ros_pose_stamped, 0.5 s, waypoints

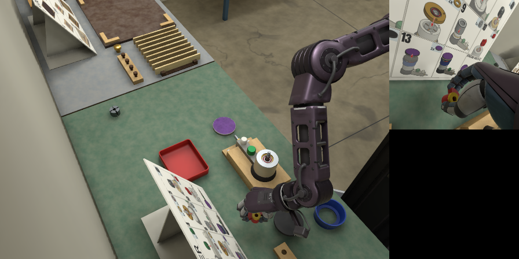R 568 -80 70, -2 -3 -100, 72 -69 1, 24, tips 14 20 104, 21 55 105, 6 58 106, -8 36 47, -18 35 43. Base. Camera 873 152 861, -31 -54 -78, -87 50 0
pose: {position: {x: 0.5677, y: -0.0797, z: 0.0703}, orientation: {x: 0.920, y: 0.391, z: -0.017, w: 0.010}}
gripper: {position: 0.0238}
thumb: {thumb_x: 0.0137, thumb_y: 0.0201, thumb_z: 0.1045}
index: {index_x: 0.0205, index_y: 0.0550, index_z: 0.1050}
middle: {middle_x: 0.0055, middle_y: 0.0580, middle_z: 0.1055}
ring: {ring_x: -0.0081, ring_y: 0.0358, ring_z: 0.0466}
little: {little_x: -0.0183, little_y: 0.0351, little_z: 0.0425}
base: {forward: 0.0000, left: 0.0000, turn_left: 0.000}

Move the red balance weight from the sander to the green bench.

pose: {position: {x: 0.5673, y: -0.0810, z: 0.0178}, orientation: {x: 0.924, y: 0.383, z: -0.018, w: 0.010}}
gripper: {position: 0.0088}
thumb: {thumb_x: 0.0146, thumb_y: 0.0387, thumb_z: 0.0992}
index: {index_x: 0.0191, index_y: 0.0467, index_z: 0.1025}
middle: {middle_x: 0.0048, middle_y: 0.0476, middle_z: 0.1020}
ring: {ring_x: -0.0082, ring_y: 0.0354, ring_z: 0.0469}
little: {little_x: -0.0180, little_y: 0.0349, little_z: 0.0428}
base: {forward: 0.0001, left: -0.0002, turn_left: 0.000}
